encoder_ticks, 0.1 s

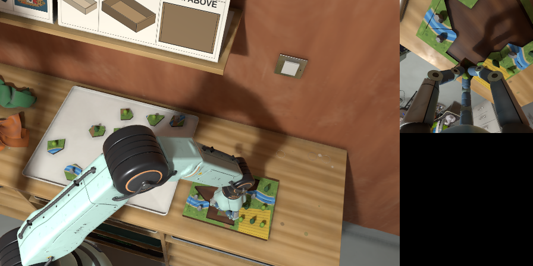R joints 50 40 99 5 38 24, 328 -402 98, 0 1 -100, 20 -98 -1, 10, tips 0 -13 146, 10 6 146, -12 7 146. Torso joints 321. Base. Camera -83 -381 1200, 51 10 -85, 27 -96 4
2622,2504,3180,2105,2484,2323,10,0,-13,146,10,6,146,-12,7,146,321,0,0,2048

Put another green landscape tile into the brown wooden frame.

2634,2518,3167,2101,2481,2405,0,0,1,139,-8,-5,134,6,-3,135,321,0,0,2048
